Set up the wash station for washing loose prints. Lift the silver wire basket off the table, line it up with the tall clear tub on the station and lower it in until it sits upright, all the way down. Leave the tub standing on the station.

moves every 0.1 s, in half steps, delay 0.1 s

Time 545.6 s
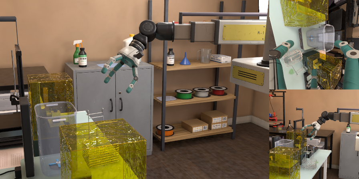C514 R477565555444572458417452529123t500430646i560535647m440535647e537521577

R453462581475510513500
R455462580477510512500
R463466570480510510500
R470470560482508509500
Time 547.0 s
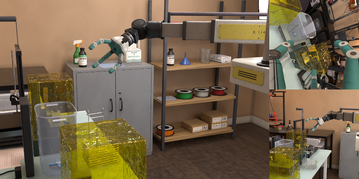C514 R462552581431551448428453551123t500430646i560535647m440535647e529521607

R500536500e500538500
R500546500e498542499
R500556500e496546499
R500558500e496546499
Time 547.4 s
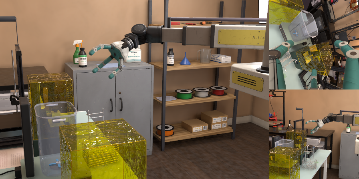C514 R462559581431551448427453550123t500430646i560535647m440535647e529528606

R500556500e498546499
R500552500e500546500
R500552500e500546500
R500552500e500546500
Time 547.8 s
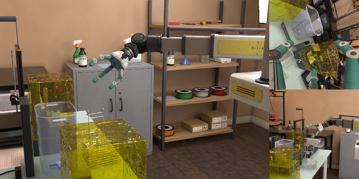C514 R462570581432552449427454550123t500430646i560535647m440535647e528538606

R502550501e500546500
R502552501e500546500
R500554500e498546499
R500550500e498546499
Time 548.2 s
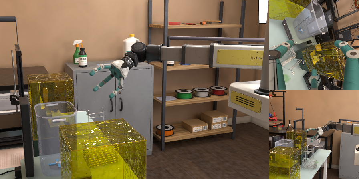C514 R462579581432552449427454550123t500430646i560535647m440535647e529548606

R500552500e500546500
R500552500e500546500
R500552500e498546499
R500548500e500546500
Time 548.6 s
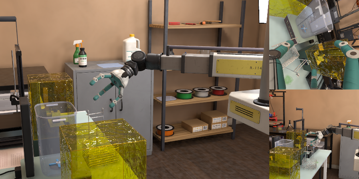C514 R462590581432552449427454550123t500430646i560535647m440535647e528558606

R500542500e503546503
R500530500e503538503
R500516500e502520501
hold
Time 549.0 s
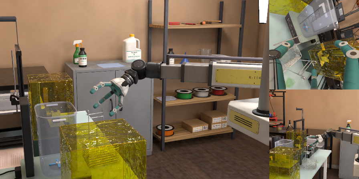C514 R462599581431551448427453550123t500430646i560535647m440535647e529567606

hold
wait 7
R492502498500502500500
R485506493503502499500
R480514489506504496500
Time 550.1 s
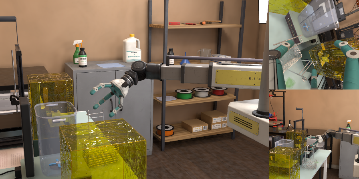C514 R462599581431551448428453551123t500430646i560535647m440535647e528568606

R480520489507504490500
R484524491508504488500
R488526492510504489500
R491522495509504490500
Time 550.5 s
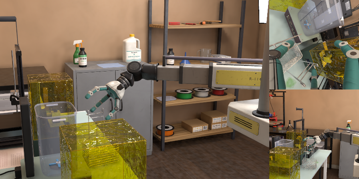C514 R457603579433557453426455550123t500430646i560535647m440535647e524568602

R494518498507502492500
R496514499504500493500
R499512497504500495500
R499506497501500496500
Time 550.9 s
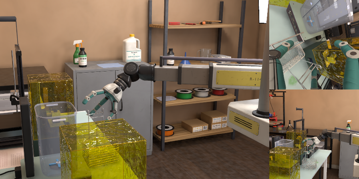C514 R456607578436564457424457549123t500430646i560535647m440535647e521568600

hold
hold
hold
Rt500508500
hold
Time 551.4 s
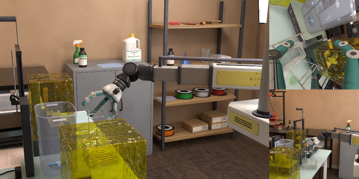C514 R456608578437565457424458549123t500430646i560535647m440535647e520568599

hold
hold
hold
hold
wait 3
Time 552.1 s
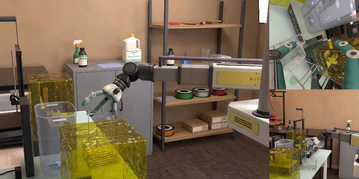C514 R456608578437565457424458549118t500438646i560535647m440535647e520568599

Rm515491501
Rm521488502
Rm521488501
Rt500504500m520487499
Rt500510501m519486498
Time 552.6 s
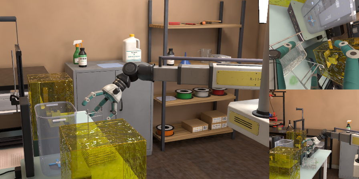C514 R456608578437565457424458549111t500435646i560535647m453529648e520568599

Rt500516501m519485498
Rt500522500m518483497
Rt500525500
Rt500526499
hold
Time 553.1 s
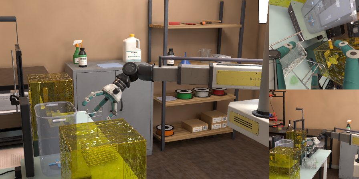C514 R456608578437565457423459549109t500437646i560535647m454530648e519568599

R499500502
Rt500483501m509490498
Rm504496499
hold
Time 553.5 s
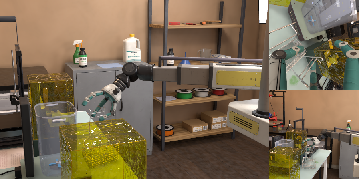C514 R456608578437565457423458549080t500456646i560535647m471512646e520568599

hold
Rm485513502
Rm482515503
Rm481515502
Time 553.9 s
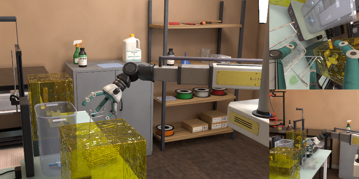C514 R456608578437565457424458549093t500438647i560535647m471513646e520568599

Rm480513499
Rm481511498
Rm486508498
hold
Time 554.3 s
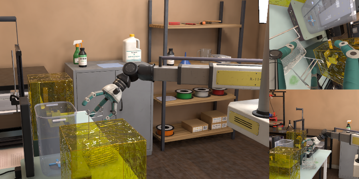C514 R456608578437565457424458549111t500438647i560535647m449529648e520568599

hold
hold
R499494502499498504500t500493499i498499500m502499500
R496488505496496507500t500489499i501500500m501500500
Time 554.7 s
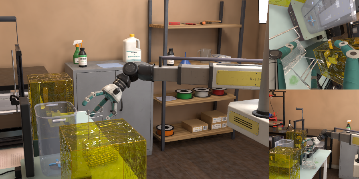C514 R456608578437565457424458549118t500438647i560535647m439535646e520568599

R496484507495494509500t500492499i501500500
R498482506495492509500t500497500
R501482503494490511500
R502482501495490509500
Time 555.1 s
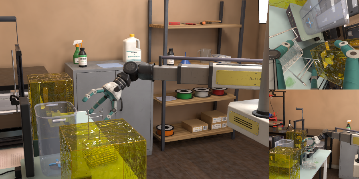C514 R455604579435559452424455547124t500430646i561535647m440535646e520568602

R506486496496490507500
R507490492496490505500
R509492492497490503500
R507496492499492502500
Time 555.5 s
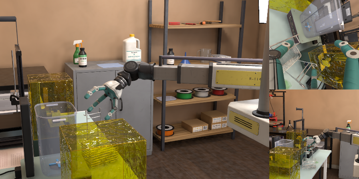C514 R457602578436555446423452542124t500430646i561535647m440535646e520568605

R504498495499496502500
hold
hold
hold
R499506502503500499500
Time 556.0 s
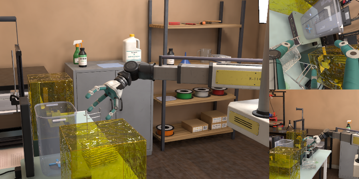C514 R457601577437554444422452541124t500430646i561535647m440535646e520568605

R497512501504500495500
R494518500507500492500
R494524498509500490500
R496524499509500490500
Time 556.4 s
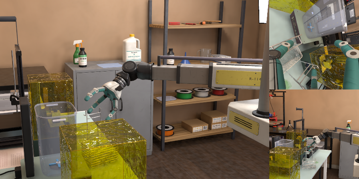C514 R456604577440559446420454539124t500430646i561535647m440535646e519568605

R496520499507500492500
R498514499506500494500
R498510499504500495500
R500504500503500497500
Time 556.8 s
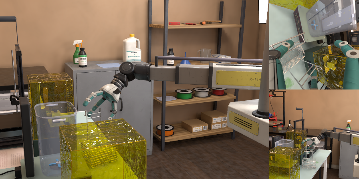C514 R456608577443565449418456536124t500430646i561535647m440535646e516568603

hold
hold
hold
Rt500503500m510494501
hold
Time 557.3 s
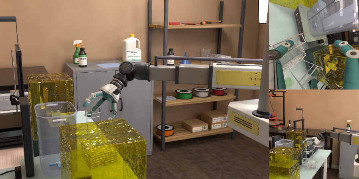C514 R456608577444566450417457536124t500430646i561535647m440535646e515568603

Rm509494501
Rm507496500
Rm507496499
Rt500502501m508495500
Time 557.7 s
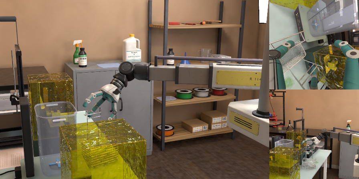C514 R456608577444566450417457536115t500432646i561535647m449530647e515568602

R500500500t500504501m509495499
Rt500506501m509494499
Rt500507501
Rt500508501m506493499
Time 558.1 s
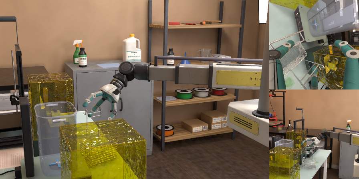C514 R456608577444566450417457536112t500431647i561535647m454528646e515568602

hold
hold
R500494500
R500482500e500482500
R500464500e500466500
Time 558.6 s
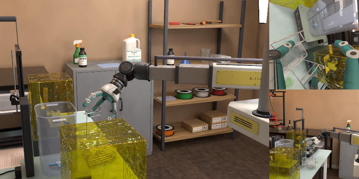C514 R456608577444566450417457536112t500432647i561535647m454529646e515568602

R502454501e500456500
R502456501e502456501
R502468501e500470500
R500486500
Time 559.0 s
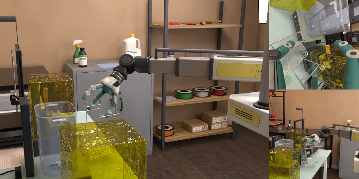C514 R456599577444566450417457536112t500432647i561535647m454529646e515560602

hold
hold
hold
hold
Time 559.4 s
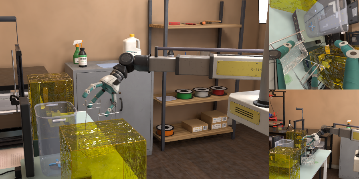C514 R456598577444566450417457536112t500432647i561535647m454529646e515558602

R500496500
R500490500
R500480500e500482500
R502472501e500474500
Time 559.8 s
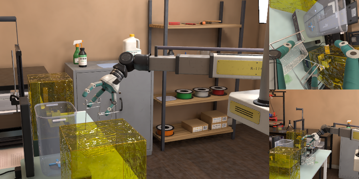C514 R456597577444566450417457536112t500432647i561535647m454529646e515557602

R502464501e500464500
R502456501e502458501
R500448500e501454503
R500440500e503454503
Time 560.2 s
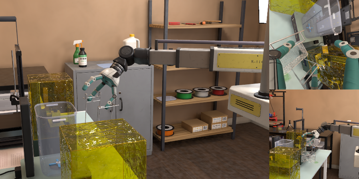C514 R456589577444566450417457536112t500432647i561535647m454529646e515550602

R500440500e503454503
R500442500e503454503
R500446500e502454501
R500448500e500454500
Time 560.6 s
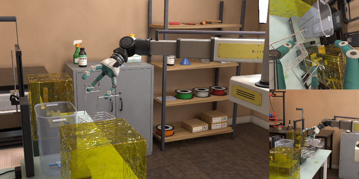C514 R456578577443564449418456537112t500432647i561535647m454529646e516540603

R502446501e502454501
R502446501e501454503
R500446500e501454503
R500446500e499454502
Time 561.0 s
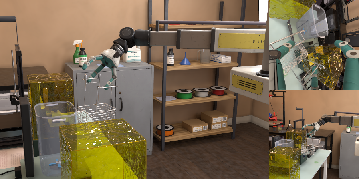C514 R456570577443564449418456537112t500432647i561535647m454529646e516530603

R500446500e500454500
R502446501e501454503
R500446500e499454502
R500446500e499454502
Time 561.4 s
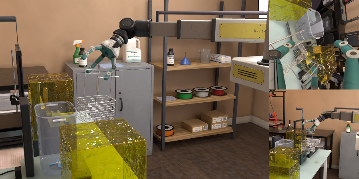C514 R456558577443564449418456537112t500432647i561535647m454529646e516520603

R500446500e500454500
R500448500e500454500
R500446500e500454500
R502446501e502454501
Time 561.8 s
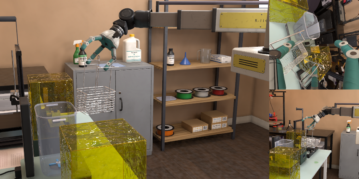C514 R456548577443564449418456537112t500432647i561535647m454529646e516510603

R502446501e502454501
R500446500e499454502
R500448500e500454500
R500446500e500454500
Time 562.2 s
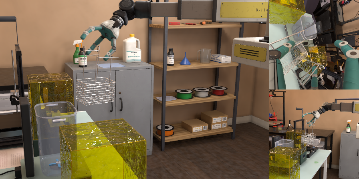C514 R456538577443564449418456537112t500432647i561535647m454529646e516500603

R502448501e500454500
R502454501e498454499
R500462500e497456497
R500472500e496470499
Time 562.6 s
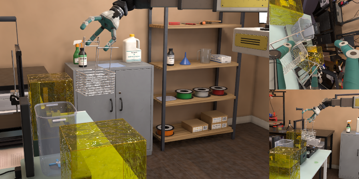C514 R456529577443565449418457536112t500432647i561535647m454529646e516490603

R500484500e498484499
hold
hold
hold
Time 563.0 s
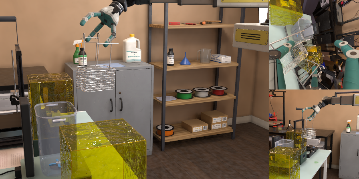C514 R456526577444566450417457536112t500432647i561535647m454529646e515486602

R503498497500504500500
R508498496500510500500
R511498493500516500500
R512498489500522500500
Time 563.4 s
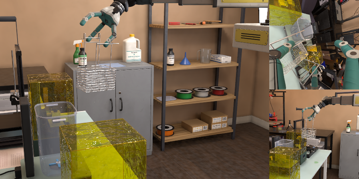C514 R457526576441566452419457540112t500432647i561535647m454529646e517486601

R513498485498528499500
R514500483498532499500
R511500480500536500500
R507498477500538500500
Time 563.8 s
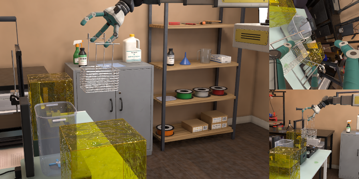C514 R459526573433565464429458556112t500432647i561535647m454529646e524486593

R504498474500538500500
R500498475500540500500
R496498473500540500500
R495498471498538499500
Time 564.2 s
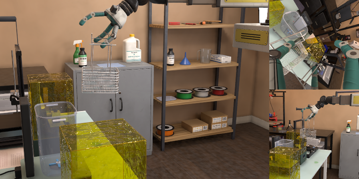C514 R459526569426565484447457574112t500433647i561535647m454529646e530486580

R491500470498538499500
R486500470498540499500
R481498469497540501500
R479498466497540501500
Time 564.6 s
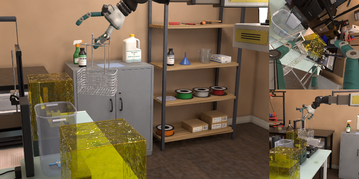C514 R456526563424565504469458586112t500433647i561535647m454529646e529486565

R478500465500538500500
R475500467500538500500
R471500465498540499500
R468500462497540501500
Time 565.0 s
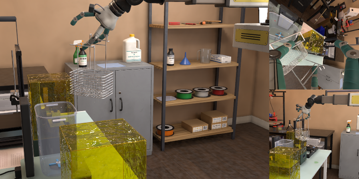C514 R451526556428565524494459591112t500433647i561535647m454529646e522486549

R466500462500540500500
R464500461500538500500
R460500462498538499500
R458500461497538501500
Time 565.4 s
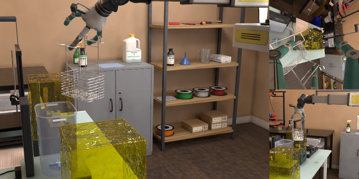C514 R444526549437565543520460589112t500433647i561535647m454529646e509486532

R457500459498538499500
R459500459500536500500
R459500464500534500500
R462500469498530499500
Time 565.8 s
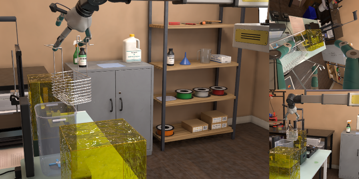C514 R436526541450565558543461581112t500433647i561535647m454529646e492486516

R467500472498526499500
R473500474500522500500
R478500478500518500500
R480500483498514499500
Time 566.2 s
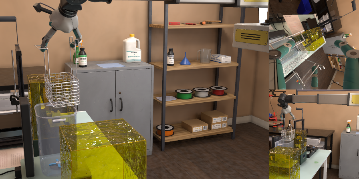C514 R429526536461565565557461572112t500433647i561535647m454529646e478486506

R485500489498510499500
R490500493500508500500
hold
hold
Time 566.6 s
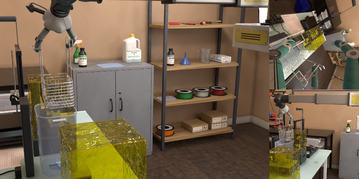C514 R427526533466565568562461568112t500433647i561535647m454529646e471486502

hold
hold
hold
hold
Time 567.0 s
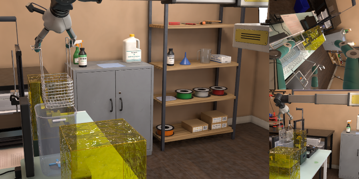C514 R427526533466565568562461568112t500433647i561535647m454529646e471486501

R499500497
R496500494
R496500494
R497500497
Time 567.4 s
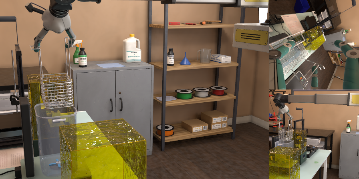C514 R426526533466565568562461568112t500433647i561535647m454529646e470486501

hold
hold
hold
R500500500
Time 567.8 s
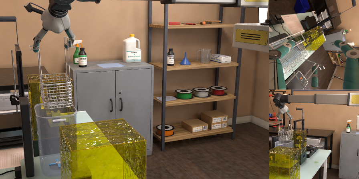C514 R426526532466565568562461568112t500433647i561535647m454529646e470486501

hold
R500506500e500506500
R500518500e500518500
R500532500e500532500
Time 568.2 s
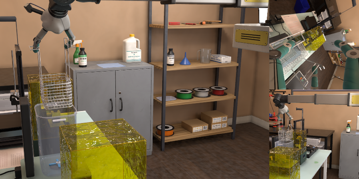C514 R426527532466565568562461568112t500433647i561535647m454529646e470486500

R500542500e500540500
R502552501e499546504
R502558501e498546506
R500558500e499546504
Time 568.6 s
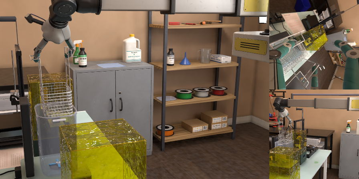C514 R426536532467566567562462569112t500433647i561535647m454529646e470494501

R500556500e499546502
R500552500e500546500
R502552501e499546502
R502552501e500546500
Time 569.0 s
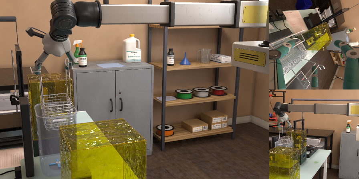C514 R425546532467567567562462569112t500433647i561535647m454529646e470504501

R500552500e500546500
R500552500e500546500
R500552500e500546500
R502554501e499546502
